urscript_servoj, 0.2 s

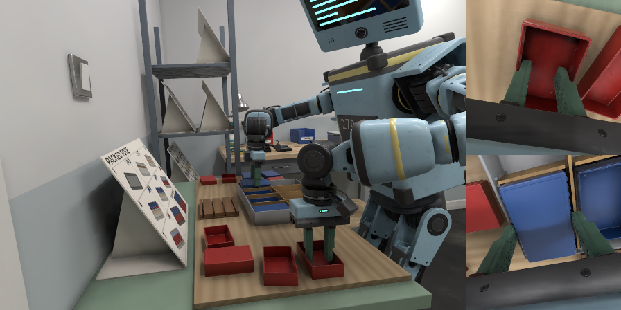R joints 89 28 -87 103 -107 92 -107, 444 -103 75, 5 -6 -100, -3 100 -6, 69. L joints 71 71 -73 110 -105 79 -52, 395 392 33, 0 0 -100, 100 -1 0, 30. Torso joints 490. Base. Camera 610 909 344, -8 -98 -16, -99 9 -5
servoj([1.5620, 0.4803, -1.5254, 1.7963, -1.8732, 1.5972, -1.8603]) # right
rq_move(94) # right
servoj([1.2328, 1.2471, -1.2807, 1.9271, -1.8325, 1.3843, -0.9052]) # left
rq_move(185) # left
set_torso([0.490])
set_base([0.000, 0.000, 0.0000])

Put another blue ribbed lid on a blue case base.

servoj([1.5591, 0.4813, -1.5270, 1.7925, -1.8759, 1.5934, -1.8644]) # right
rq_move(114) # right
